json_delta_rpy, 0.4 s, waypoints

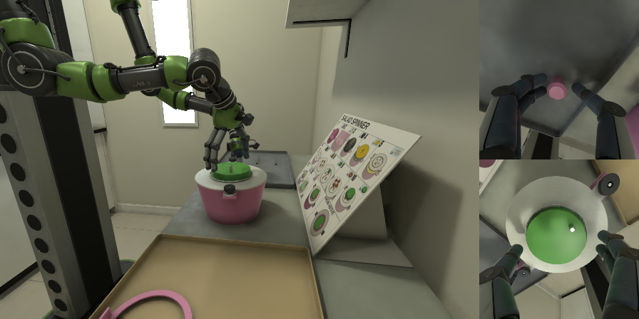R 558 -31 162, 1 0 -100, -48 -88 -1, 115, tips 0 -66 145, 12 66 147, -12 66 146. L 518 200 27, -3 7 -100, 43 -90 -8, 38, tips 0 28 146, 12 -27 147, -12 -27 147. Base. Camera 727 -580 336, -24 93 -29, 97 25 -1

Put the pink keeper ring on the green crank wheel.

{"right": {"position": {"x": -4.6, "y": -99.7, "z": 19.8}, "rotation": {"roll": 0.1, "pitch": 0.0, "yaw": -5.7}, "grip": 0.93, "thumb": {"thumb_x": 0.0, "thumb_y": -1.6, "thumb_z": 0.0}, "index": {"index_x": 0.0, "index_y": 0.4, "index_z": 0.0}, "middle": {"middle_x": 0.0, "middle_y": 0.5, "middle_z": 0.0}}, "left": {"position": {"x": 0.1, "y": -0.3, "z": -1.3}, "rotation": {"roll": 0.0, "pitch": -0.1, "yaw": 0.0}, "thumb": {"thumb_x": 0.0, "thumb_y": 0.1, "thumb_z": 0.0}, "index": {"index_x": 0.0, "index_y": 0.2, "index_z": 0.0}, "middle": {"middle_x": 0.0, "middle_y": -0.1, "middle_z": -0.1}}, "base": {"forward": 0.1, "left": -0.1, "turn_left": 0.0}}
